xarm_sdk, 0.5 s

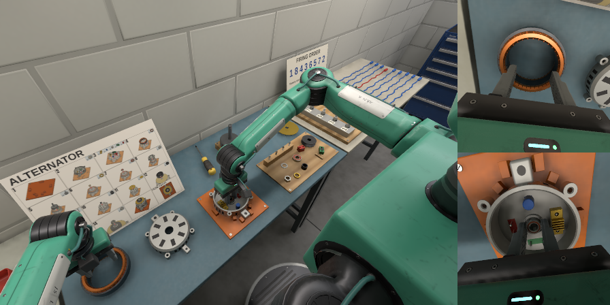R 458 107 26, 0 0 -100, -9 100 0, 24. L 472 540 62, 0 0 -100, 7 -100 0, 56. Base. Camera 112 369 700, 57 -41 -71, -58 -82 1
right.set_servo_cartesian([458.5, 107.0, 25.8, -179.8, -0.2, -174.9])
right.set_gripper_position(185)
left.set_servo_cartesian([472.3, 540.0, 61.8, -179.9, 0.2, 4.1])
left.set_gripper_position(432)
base.move(0.0, 0.0, 0.0)

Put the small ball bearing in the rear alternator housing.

right.set_servo_cartesian([459.3, 106.8, 35.4, -179.7, -0.2, -174.9])
right.set_gripper_position(301)
left.set_servo_cartesian([472.8, 540.2, 61.6, -179.9, 0.2, 4.1])
